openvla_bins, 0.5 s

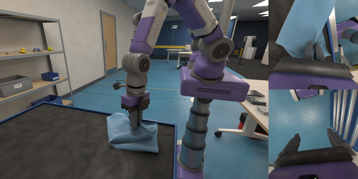R 28 -210 870, 0 94 35, -30 33 -90, 94. L 5 128 495, 0 94 35, 73 -24 64, 12. Camera 1277, 0 -94 -35

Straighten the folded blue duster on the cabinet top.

128 128 128 128 128 128 255 128 123 126 128 135 131 1
